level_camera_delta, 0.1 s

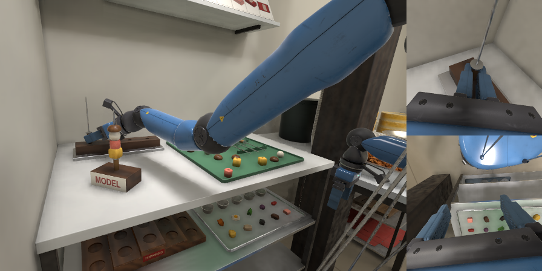R 497 372 637, -4 100 6, -78 0 -62, 94. L -392 226 715, -90 43 11, 12 0 99, 13. Camera 1129, 2 26 97, 100 -6 0

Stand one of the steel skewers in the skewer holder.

R500500500 L500500500500500500515
